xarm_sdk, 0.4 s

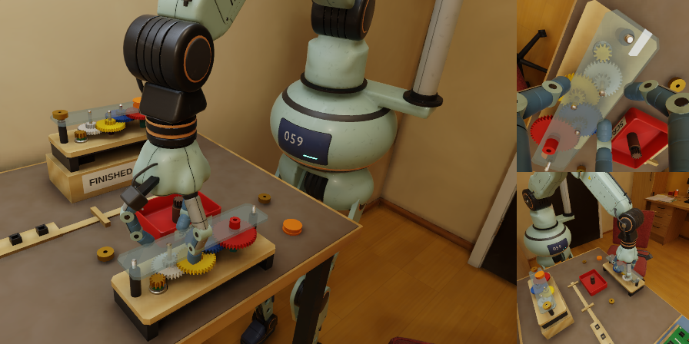R 590 95 95, -1 1 -100, -16 -99 0, 57, tips 0 -46 147, 29 17 146, -25 16 146. Base. Camera 902 434 452, -73 -49 -48, -60 80 10
arm.set_servo_cartesian([590.4, 94.7, 95.0, -179.8, 0.7, -9.4])
arm.set_gripper_position(340)
arm.move_thumb(0.0, -46.2, 146.8)
arm.move_index(28.9, 16.7, 145.5)
arm.move_middle(-25.0, 16.4, 145.7)
base.move(0.0, 0.0, 0.0)

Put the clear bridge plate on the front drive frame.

arm.set_servo_cartesian([590.3, 94.7, 90.9, -179.7, 0.7, -9.4])
arm.set_gripper_position(239)
arm.move_thumb(0.0, -30.6, 143.8)
arm.move_index(20.9, 12.7, 142.5)
arm.move_middle(-16.0, 9.4, 141.7)
base.move(0.0, 0.1, 0.0)
